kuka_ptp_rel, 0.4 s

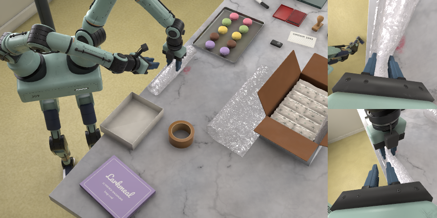R joints -51 58 15 82 39 35 89, 148 421 1012, -41 70 -58, 87 50 -1, 25. L joints 45 -1 -19 116 -8 46 -105, 122 519 948, 0 0 -100, 71 70 0, 34. Torso joints 338. Camera 1448 194 2392, -60 13 -79, 20 98 0

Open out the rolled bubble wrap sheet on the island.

R: PTP_REL {A1 -0.56, A2 6.88, A3 1.41, A4 -2.88, A5 0.71, A6 -3.82, A7 -2.80}
L: GRIP(33.8)
